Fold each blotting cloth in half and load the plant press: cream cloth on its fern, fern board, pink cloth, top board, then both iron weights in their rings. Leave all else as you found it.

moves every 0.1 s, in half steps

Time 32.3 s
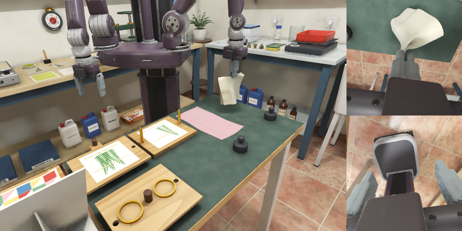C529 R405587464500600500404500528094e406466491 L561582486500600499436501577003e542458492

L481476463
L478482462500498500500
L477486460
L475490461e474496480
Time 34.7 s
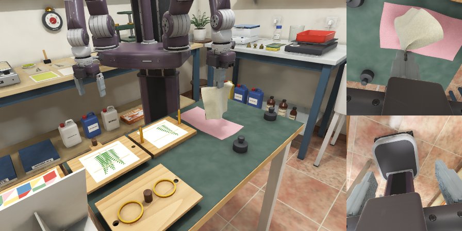C529 R405587464500600500404500528094e406466491 L537577444500600499434500575003e521457470

hold
L502498504
hold
hold
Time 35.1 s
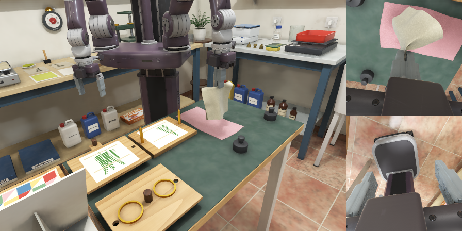C529 R405587464500600500404500528094e406466491 L537577444500600499434500575003e521457470

hold
hold
hold
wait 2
L491500496
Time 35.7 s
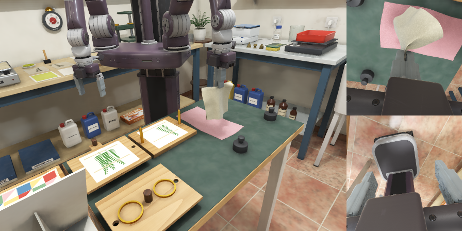C529 R405587464500600500404500528094e406466491 L537577444500600499434500575003e521457470

L485500488
L476502479
L467504470
L465506466
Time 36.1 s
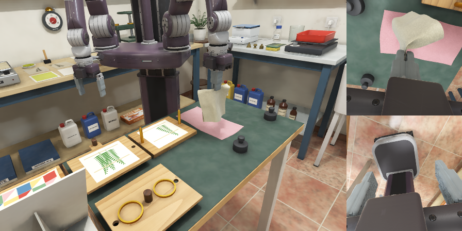C529 R405587464500600500404500528094e406466491 L532578439500600500434500575003e519458466

L467506465
L465506466
L463506467
L463508467
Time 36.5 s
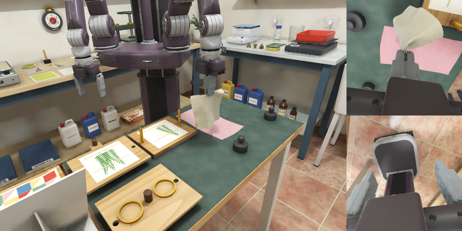C529 R405587464500600500404500528094e406466491 L525580431500600500434500575003e514460461

L461508468
L462508470
L464508469
L464508469
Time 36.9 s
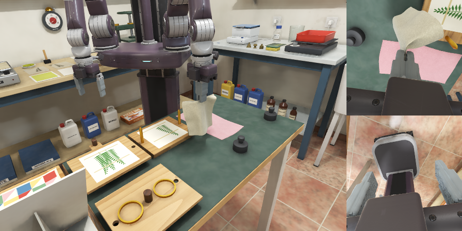C529 R405587464500600500404500528094e406466491 L517582424500600500434500575003e510463456

L463510467
L462512470
L461514473
L463514472
